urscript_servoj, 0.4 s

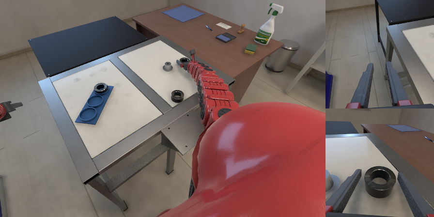R joints 55 27 -5 -4 96 -6 76, 745 -704 29, 84 -41 -34, -44 -90 0, 80. L joints 36 38 -23 -10 42 -6 154, 888 176 94, 76 -16 -62, -18 -98 3, 27. Torso joints 546. Camera 145 -49 617, 50 -40 -77, -62 -78 0
servoj([0.9530, 0.4793, -0.0904, -0.0681, 1.6755, -0.0969, 1.3297]) # right
rq_move(0) # right
servoj([0.6262, 0.6561, -0.4082, -0.1675, 0.7255, -0.1105, 2.6820]) # left
rq_move(169) # left
set_torso([0.546])

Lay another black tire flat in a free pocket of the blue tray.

servoj([0.9715, 0.4800, -0.1025, -0.0689, 1.6786, -0.0945, 1.3266]) # right
servoj([0.6281, 0.6566, -0.4092, -0.1674, 0.7269, -0.1109, 2.6819]) # left
